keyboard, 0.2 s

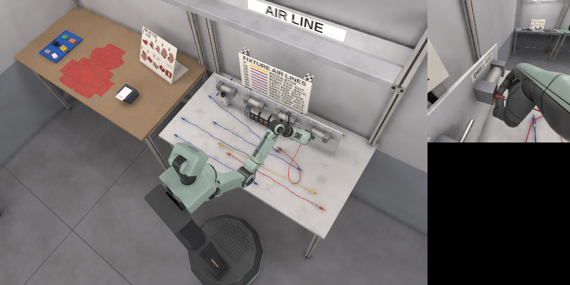R 308 1739 1018, 34 83 45, 79 0 -61, 0, tips 19 42 128, 25 67 131, 8 54 75, -14 52 67. Base. Camera 1925, -13 86 50, 99 15 0

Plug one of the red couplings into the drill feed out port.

> a5 f1 s6
